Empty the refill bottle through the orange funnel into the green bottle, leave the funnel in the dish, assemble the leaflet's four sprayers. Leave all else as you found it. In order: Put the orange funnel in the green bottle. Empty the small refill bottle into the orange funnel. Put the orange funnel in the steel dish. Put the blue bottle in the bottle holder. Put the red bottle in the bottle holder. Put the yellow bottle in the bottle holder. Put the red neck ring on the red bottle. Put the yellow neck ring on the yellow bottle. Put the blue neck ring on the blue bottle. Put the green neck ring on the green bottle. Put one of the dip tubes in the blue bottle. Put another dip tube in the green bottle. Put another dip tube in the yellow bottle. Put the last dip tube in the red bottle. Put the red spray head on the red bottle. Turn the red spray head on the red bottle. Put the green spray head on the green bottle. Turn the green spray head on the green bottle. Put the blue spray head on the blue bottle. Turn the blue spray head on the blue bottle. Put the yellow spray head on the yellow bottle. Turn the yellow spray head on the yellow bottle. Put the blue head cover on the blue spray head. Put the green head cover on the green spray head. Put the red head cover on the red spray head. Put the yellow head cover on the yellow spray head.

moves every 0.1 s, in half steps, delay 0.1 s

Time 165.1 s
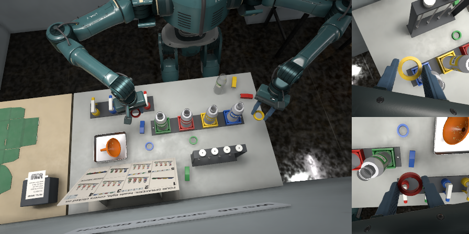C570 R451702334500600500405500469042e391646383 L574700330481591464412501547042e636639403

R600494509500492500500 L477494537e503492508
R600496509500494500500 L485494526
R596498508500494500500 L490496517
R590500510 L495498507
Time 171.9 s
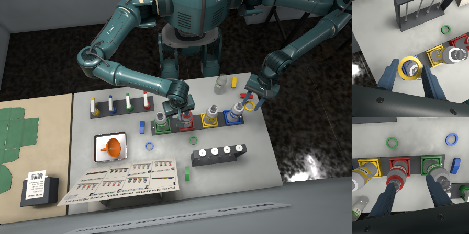C570 R491702328500600500404500471057e422645356 L565698338481592464412500548042e636637403

R436514449500518502500 L446496509
R437524454500518502500 L445498507
R434534461500520500500 L445500507
R432538465500520500500 L447502507e468488464
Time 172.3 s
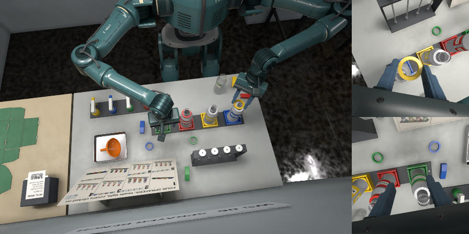C570 R478705318500600500401500484057e416646359 L554697340481592464412501547042e631635395

R432542467500520500500e476510515 L451504506
R436544467500520500500 L455506504
R443548470498518500500 L457510503
R452554478498516502500 L458514501
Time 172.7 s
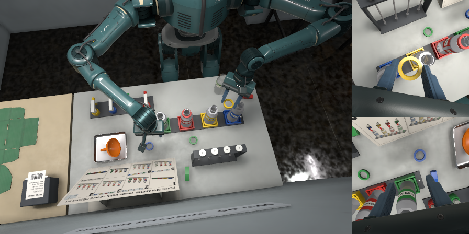C570 R464715311500600500400500499057e411649363 L544698341481592464412500548042e624634388

R466560485500514502500 L460516501
R479566493500510500504 L462516501
R488574496500508500500 L466514502
R492574497498508500500 L472510500
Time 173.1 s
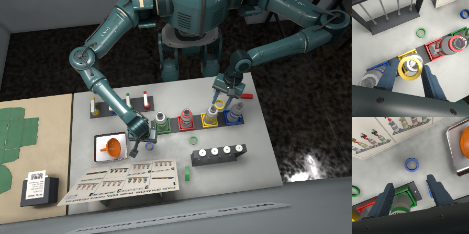C570 R457728308500600500400500508061e410655364 L535702341481592465412500548042e617635381

R498568498498506500500 L482506500
R498558500500504500500 L490504501
R498542500500504500500
R498524500500504500503
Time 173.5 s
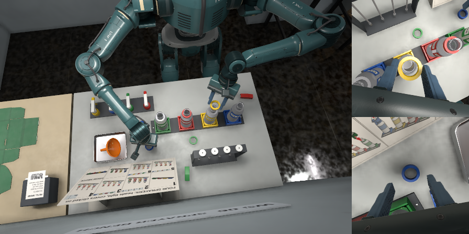C570 R456742308500600500401500512061e412661363 L532703341481592464412500548042e613636378

R498512500
R498504500500500500496
hold
R500498500500500500497
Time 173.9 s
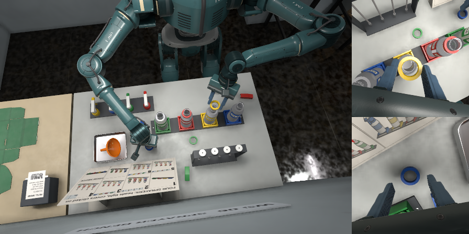C570 R456744308500600500401500513059e413663363 L532703341481592464412500548042e613636378

hold
hold
L498500500
hold
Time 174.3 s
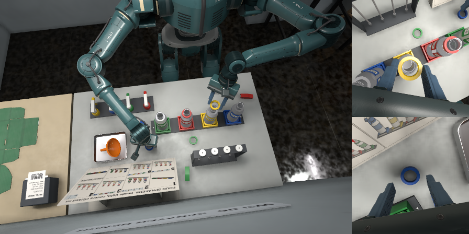C570 R456744308500600500401500514058e413663363 L532703341481592464412500548042e613636378

hold
hold
R500502500 L500502500
R502504502 L502506500
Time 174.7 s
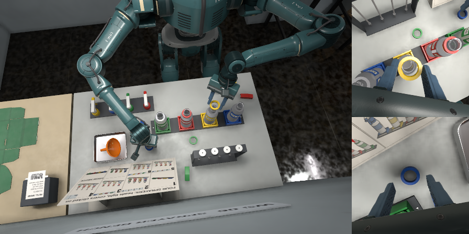C570 R456744308500600500401500514058e413663363 L531703341481592464412500548042e613636378

R502508502 L502508500
R500510502 L502510500
R500510502 L500512500
R502510502 L500512498
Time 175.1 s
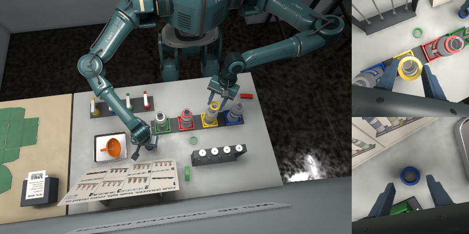C570 R456745308500600500401500514058e413663363 L532705341481592465412500548042e613637378

R502512502 L500512498
R502512502 L500512498e498500498
R500510502 L500512500
R500510502498500500503 L500510500
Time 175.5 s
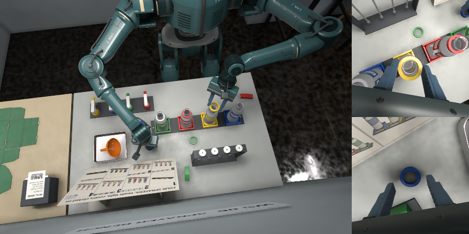C570 R457748309500600500401500514058e413664363 L532708341481592464412500548042e613638378

R500512502 L500512500
R502510502500500500496 L500510500
R502510500 L500512500
R500510500500500500496 L500512500
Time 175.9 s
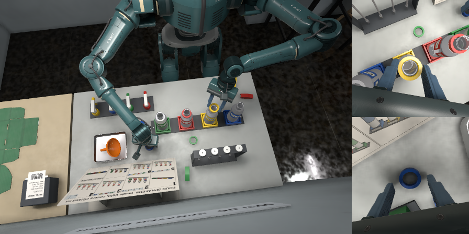C570 R457750309500600500401500514057e414665363 L532710341481592464412500548042e613639377

R500510500 L500512500
R500512500 L500510500
R500512500 L500510500
R498510500 L500512500
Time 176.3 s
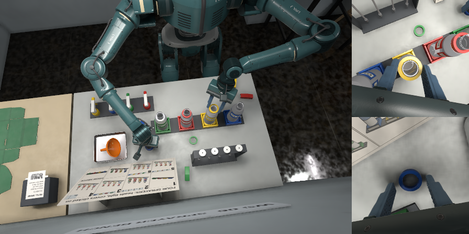C570 R457752309500600500401500514057e414666363 L532712341481592464412500548042e612641377

R498510498500500500503 L500512500
R500510498 L500512500
R502508500500500500496 L500512500
R500506500 L500512500
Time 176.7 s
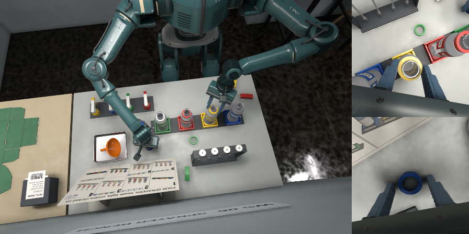C570 R457754309500600500401500514059e415667363 L532715341481592464412500548042e612642377

L500508498
L500506498
hold
L500500500
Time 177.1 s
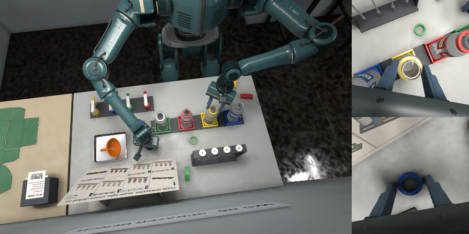C570 R456755309500600500401500514055e415668363 L532716341481591464412500548042e612643376

hold
hold
hold
hold
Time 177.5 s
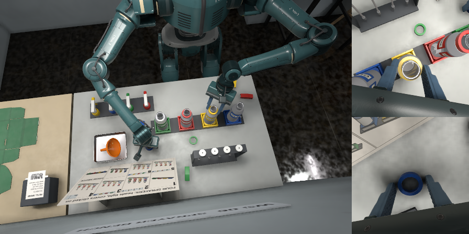C570 R457755309500600500401500514055e415668363 L532716341481592464412500548042e612643376

hold
R500500500500500500496 L502500500500500500514
hold
hold
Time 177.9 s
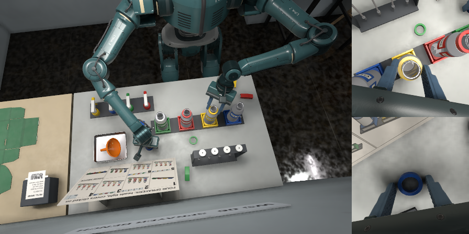C570 R457755309500600500401500514055e415668363 L532716341481592464412500548047e612643376

hold
hold
hold
R500500500500500500496
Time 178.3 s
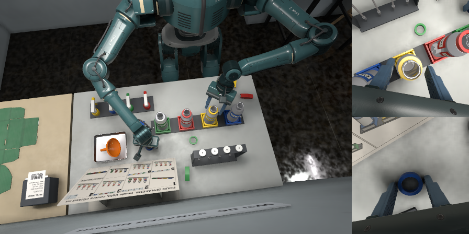C570 R457755309500600500401500514051e415668363 L532716341481592464412500548056e612643377

hold
R500500500500500500496
hold
R500500500500500500496
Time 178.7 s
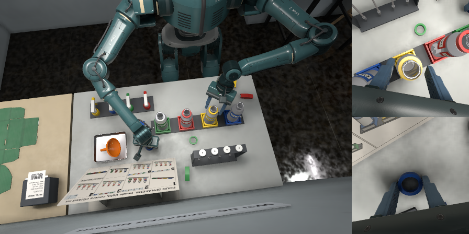C570 R457755309500600500401500514043e415668363 L532716341481592464412500548056e612643377

hold
hold
R500500500500500500506
hold
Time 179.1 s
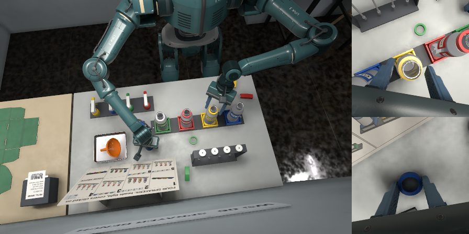C570 R457755309500600500401500514042e415668363 L532716341481592464412500548056e612643377

hold
R500498500 L498496500
R500496500 L498488500
R500490500 L498478500
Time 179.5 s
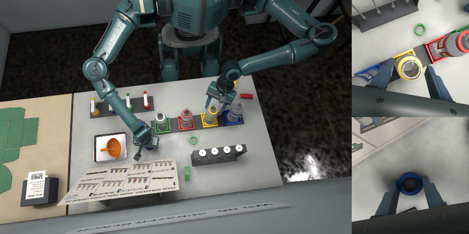C570 R457755309500600500401500514042e415668363 L532715341481592464412500548056e612643377

R500482500 L500470500
R500470500 L502460500
R500458500 L508452499
R500444500 L520452499
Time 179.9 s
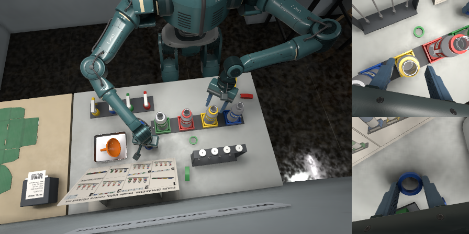C570 R456750309500600500401500514042e414666363 L532708341481591464412500548056e613640377

R502434502 L534456498
R504424502 L552460501
R507418505500498500500 L564462500500500500503e550480549
R513418508502496500500 L575468500
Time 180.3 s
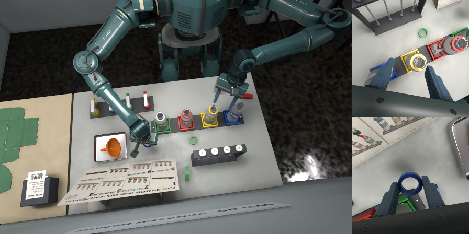C570 R457735309500600499401500513042e411660364 L541699341481591464412500548056e619635383

R521422511502492500500 L581472498500498500496
R532424514500490500500 L587478499502496498500
R540424517500486500500 L589480497502492498495
R546428520502484500500 L594486494502488498500
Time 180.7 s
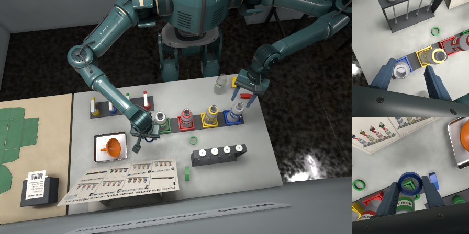C570 R462718312500600499400500507042e409653364 L558693341482592465411500546050e631634396

R550434521502482500500 L596490490504484499500
R555442523500482500500 L598492489504482499500e527504554
R561450526500484498500 L598494489504480499496
R567464527500484498500 L596496488504480499500
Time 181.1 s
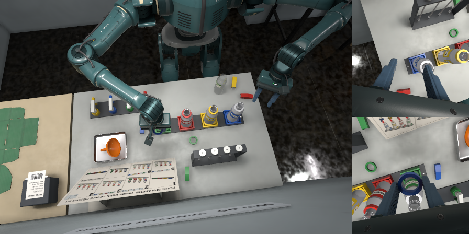C570 R473705316500600499400500494042e412648362 L579691339487593465406500535045e639636409

R573478530502484500500e541482477 L596496488504480499497
R581488531500484500500 L596496490504480499500e512506536
R585494531500486500500 L596496494504480499500
R584496533500486498500 L594494492504480499500
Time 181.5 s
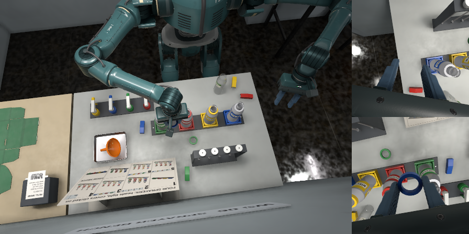C570 R489700323500600500401500483042e420644357 L599690336492594466402499521042e643638418

R584500533500484498500 L590498491504480499500
R587498531500484500500 L578498490504484499500
R587498531500486500500 L563500494502486498503
R588496534500486500500 L543502495502490498500
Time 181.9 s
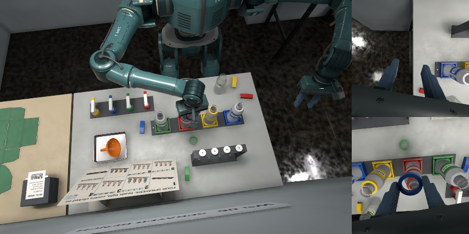C570 R508700330500600500404500472042e434644352 L617689335497595469400499508042e644639423

R590498536500484500500 L527500497502494498497
R588498536500484500500 L512498498
R586498533500486498500
R583500531500488498500 L500500500
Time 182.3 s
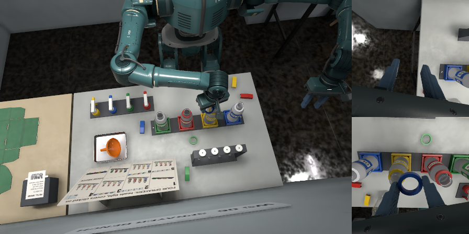C570 R527699337500600500408500461042e450643349 L622689334499595470400500504040e644640423

R579504526500488498500
R574508520500492500500
R569508515500494500500
R561510512
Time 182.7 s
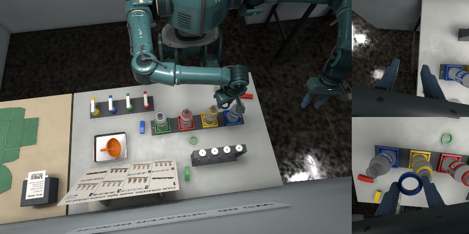C570 R543700342500600500411500455042e466644350 L622689334499595470400500504040e644640423

R555512509
R551512509
R549512510
R543510510
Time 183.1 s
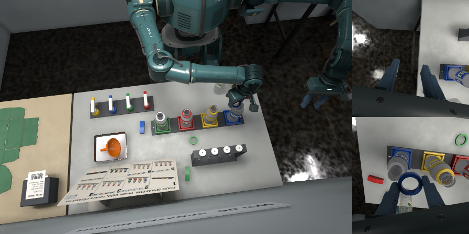C570 R555703344500600501411500454042e479646352 L622689334499595470400500504040e644640423

R535508507
R524504503
R514502502
hold
